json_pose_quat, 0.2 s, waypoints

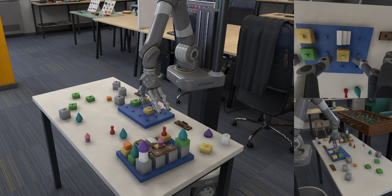R 403 234 76, 1 0 -100, -29 96 0, 57, tips 0 -41 176, 30 123 159, 0 39 178, -30 124 158. Base. Camera 854 1399 684, -32 -85 -42, -94 35 0
{"arm": {"position": [0.403, 0.234, 0.076], "rotation": [0.002, -0.146, 0.989, -0.002], "gripper": 0.057, "thumb": [0.000, -0.041, 0.176], "index": [0.030, 0.123, 0.159], "middle": [0.000, 0.039, 0.178], "ring": [-0.030, 0.124, 0.158]}, "base": [0.000, 0.000, 0.000]}

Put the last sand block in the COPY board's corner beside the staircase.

{"arm": {"position": [0.401, 0.243, 0.099], "rotation": [0.001, -0.146, 0.989, -0.002], "gripper": 0.058, "thumb": [0.000, -0.042, 0.176], "index": [0.030, 0.125, 0.157], "ring": [-0.030, 0.125, 0.157]}}
